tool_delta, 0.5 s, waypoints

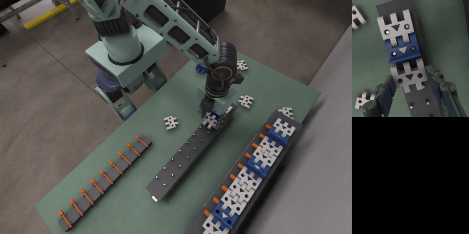R 81 600 304, 0 100 0, 75 0 -66, 55. Base. Camera 708, -7 88 47, 100 8 0

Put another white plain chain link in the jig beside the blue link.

R506500506500500500489 B500500500
